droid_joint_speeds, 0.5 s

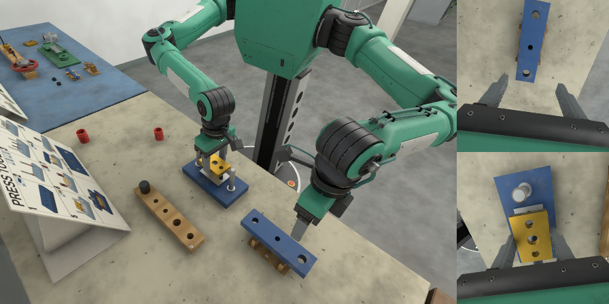R joints 80 -2 -86 71 -101 91 -12, 601 132 87, 0 0 -100, 100 -10 0, 54. L joints 81 54 -71 80 82 -100 -72, 665 438 178, 1 0 -100, -99 10 -1, 80. Torso joints 681. Camera 997 453 631, -59 -41 -70, -61 79 6

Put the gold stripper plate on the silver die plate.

[-0.03, 0.00, -0.03, -0.01, -0.02, -0.03, -0.01, 0.60, 0.00, 0.00, 0.00, 0.00, 0.00, 0.00, 0.00, 0.28, 0.000]
